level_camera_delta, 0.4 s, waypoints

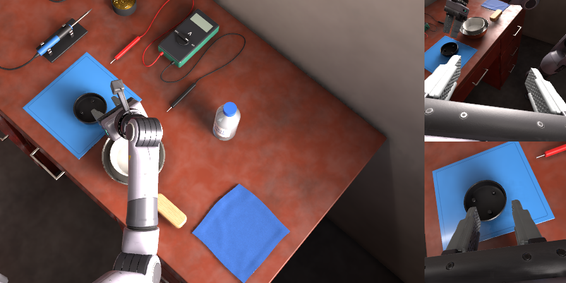R -165 1168 504, -48 69 54, 77 4 64, 47. L -531 982 351, 88 46 -12, -25 22 -94, 94. Camera 1238, 7 94 34, 100 -7 0

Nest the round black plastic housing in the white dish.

R466506514500480494500
